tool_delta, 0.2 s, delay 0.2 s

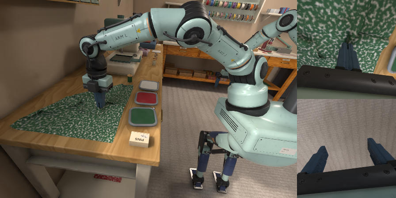R 612 433 918, 0 100 0, -100 0 10, 94. L -165 333 449, 0 100 -1, 98 -1 -19, 2. Camera 1118, 5 55 84, 100 -9 0

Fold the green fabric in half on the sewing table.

R500500500 L516487459510491527498
